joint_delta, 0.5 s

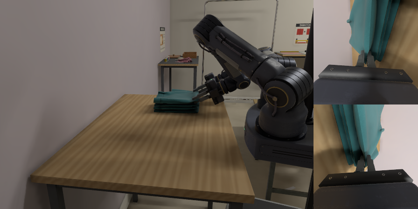R joints 77 66 72 144 -163 52 -6, 449 -208 63, 87 21 -45, 44 10 89, 8. L joints -30 68 34 117 -112 98 57, 412 -55 63, 87 21 -45, -44 -10 -89, 8. Torso joints 431. Base. Camera 146 1020 381, 38 -88 -30, -92 -39 -2

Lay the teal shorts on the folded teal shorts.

R496491520496531499490524 L504487506499505494487525 T501
